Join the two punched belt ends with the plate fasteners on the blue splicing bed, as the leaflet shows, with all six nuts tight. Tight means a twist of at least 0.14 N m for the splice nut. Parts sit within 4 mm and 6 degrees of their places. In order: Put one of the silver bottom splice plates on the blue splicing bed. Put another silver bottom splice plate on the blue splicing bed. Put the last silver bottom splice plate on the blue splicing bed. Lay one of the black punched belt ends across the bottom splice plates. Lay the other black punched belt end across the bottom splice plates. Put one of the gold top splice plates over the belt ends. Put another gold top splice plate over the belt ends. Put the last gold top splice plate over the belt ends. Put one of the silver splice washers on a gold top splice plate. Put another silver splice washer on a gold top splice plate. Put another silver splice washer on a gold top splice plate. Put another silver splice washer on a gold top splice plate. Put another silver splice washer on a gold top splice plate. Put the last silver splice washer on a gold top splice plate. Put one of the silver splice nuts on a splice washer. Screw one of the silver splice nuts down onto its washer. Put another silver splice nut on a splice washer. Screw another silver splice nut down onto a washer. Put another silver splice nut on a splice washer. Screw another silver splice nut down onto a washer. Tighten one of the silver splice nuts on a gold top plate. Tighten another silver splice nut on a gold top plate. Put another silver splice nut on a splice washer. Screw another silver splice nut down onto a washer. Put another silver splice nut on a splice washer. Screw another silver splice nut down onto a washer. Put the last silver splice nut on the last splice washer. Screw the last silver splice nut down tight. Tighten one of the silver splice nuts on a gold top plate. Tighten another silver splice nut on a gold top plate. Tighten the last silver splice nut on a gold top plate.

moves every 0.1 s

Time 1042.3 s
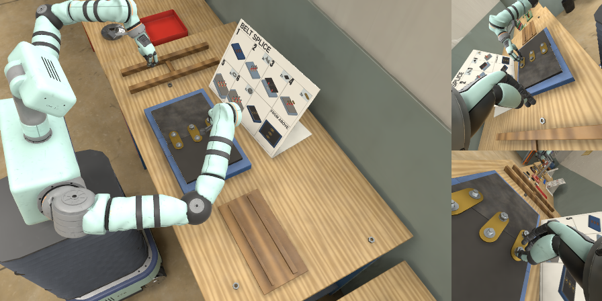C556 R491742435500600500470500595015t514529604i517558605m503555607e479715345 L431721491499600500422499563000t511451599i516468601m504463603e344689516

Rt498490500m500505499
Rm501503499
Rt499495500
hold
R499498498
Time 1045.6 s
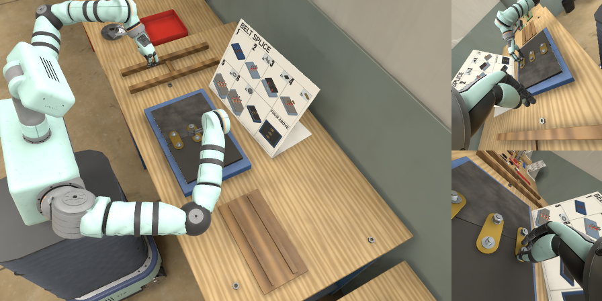C556 R490745435500600506498494600016t511528606i517558605m503555607e479717339 L431721490499600500422499563000t509449598i517467602m503462602e344689516

hold
Rt505504498m500494499 Li500502499
Rt506502499m500493499
Rt506501499
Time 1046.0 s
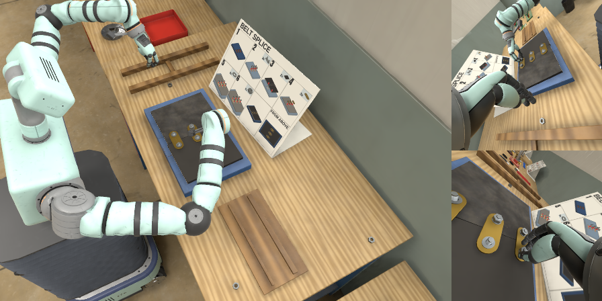C556 R490744435500600506498494600013t511531605i517558605m503555608e479717339 L431721490499600500422499563000t510448598i517466602m502460603e344689516

Rt504503499m500493499
Rt501503500
Rt498503500
Rt496502500
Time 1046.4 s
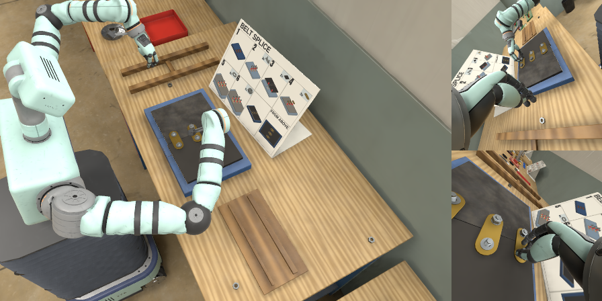C556 R489744435500600506498494600010t516532605i517558605m503552608e479717339 L431721491499600500422499563000t511449598i518464603m503462602e344689516

Rt495501500
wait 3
Rt496501499
hold
Rt496502499
hold
hold
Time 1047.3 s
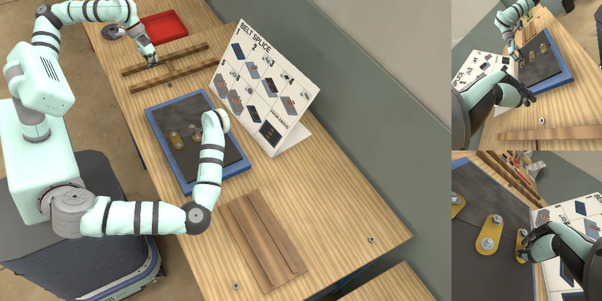C556 R489744435500600506498494600010t515532604i517558605m503551608e479717339 L431721491499600500422499563000t511449598i518465603m503462602e344689516

hold
R501503497
R501502497t497501500
hold
R501501498
Rm500495500
